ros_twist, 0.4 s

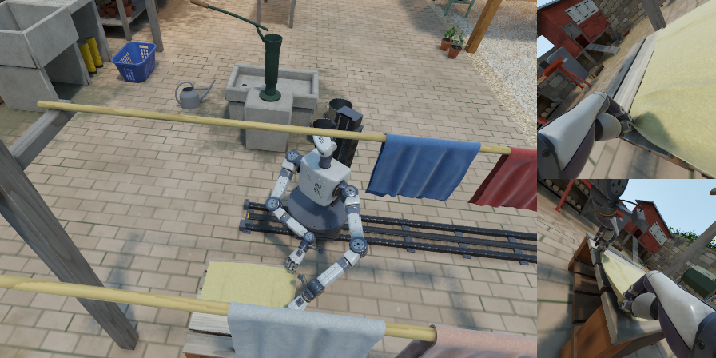R 545 223 272, 47 6 -88, 87 12 47, 0, tips 16 47 125, 22 56 127, 5 51 127, -13 48 122, -28 50 109. L 748 380 274, 21 -4 -98, -96 18 -21, 0, tips 16 -46 125, 23 -54 127, 7 -50 127, -13 -48 122, -28 -50 109. Base. Camera 1399 727 2065, -52 -46 -72, -69 72 4

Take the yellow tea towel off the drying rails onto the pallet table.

right_twist: {linear: {x: 0.000, y: 0.000, z: 0.000}, angular: {x: 0.00, y: 0.00, z: 0.00}}
right_gripper: {position: 0.031}
right_thumb: {thumb_x: -0.010, thumb_y: -0.124, thumb_z: 0.039}
right_index: {index_x: 0.004, index_y: 0.087, index_z: 0.021}
right_middle: {middle_x: -0.001, middle_y: 0.066, middle_z: 0.011}
right_ring: {ring_x: 0.001, ring_y: 0.037, ring_z: 0.000}
right_little: {little_x: 0.001, little_y: 0.040, little_z: -0.001}
left_twist: {linear: {x: 0.000, y: 0.000, z: 0.000}, angular: {x: 0.00, y: 0.00, z: 0.00}}
left_gripper: {position: 0.030}
left_thumb: {thumb_x: -0.010, thumb_y: 0.125, thumb_z: 0.039}
left_index: {index_x: 0.005, index_y: -0.083, index_z: 0.016}
left_middle: {middle_x: -0.002, middle_y: -0.063, middle_z: 0.009}
left_ring: {ring_x: 0.001, ring_y: -0.040, ring_z: 0.000}
left_little: {little_x: 0.001, little_y: -0.043, little_z: -0.001}
cmd_vel: {linear: {x: 0.000, y: 0.000}, angular: {z: 0.000}}
